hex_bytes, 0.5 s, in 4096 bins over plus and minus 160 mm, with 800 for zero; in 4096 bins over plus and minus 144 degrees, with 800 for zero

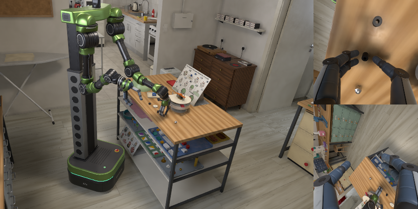R -75 766 1479, 56 78 -29, -75 62 22, 72, tips 0 -45 145, 12 44 147, -12 44 147. L 155 1068 1859, -4 100 -7, 64 7 77, 31, tips 0 25 145, 12 -23 146, -12 -24 146. Base. Camera 1093, 4 47 88, 100 -9 0

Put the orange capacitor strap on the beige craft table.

8008008008008008006C68008008008008008008008008007D79803607FF80181EC08800800800800800800800800800800800800
